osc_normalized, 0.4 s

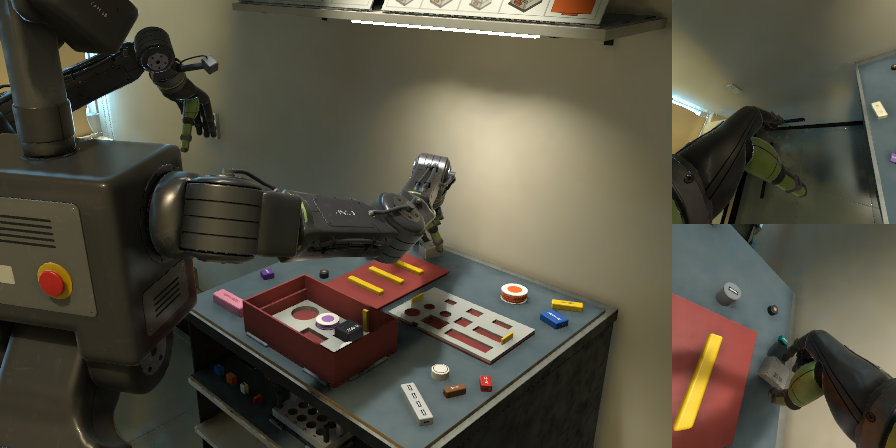R 697 -389 40, 14 -33 -93, 81 59 -9, 30, tips 15 15 124, 15 77 125, 7 43 74, -10 40 66, -22 39 59. L 567 87 281, 0 0 -100, -100 0 0, 96, tips 15 12 123, 21 -106 124, 4 -106 125, -13 -107 122, -28 -104 102. Base. Camera -637 -565 640, 89 26 -38, 28 -96 -2

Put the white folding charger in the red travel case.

[0.000, 0.001, -0.019, 0.000, 0.000, 0.000, 0.46, -0.001, -0.010, 0.004, 0.000, 0.000, 0.004, -0.006, 0.000, -0.001, 0.000, -0.002, 0.010, 0.000, 0.000, 0.000, 0.000, 0.000, 0.000, 0.000, 0.000, 0.000, -1.00, 0.000, 0.000, 0.000, 0.000, 0.000, 0.000, 0.000, 0.000, 0.000, 0.000, 0.000, 0.000, 0.000, 0.000, 0.000, 0.000, 0.000, 0.000]
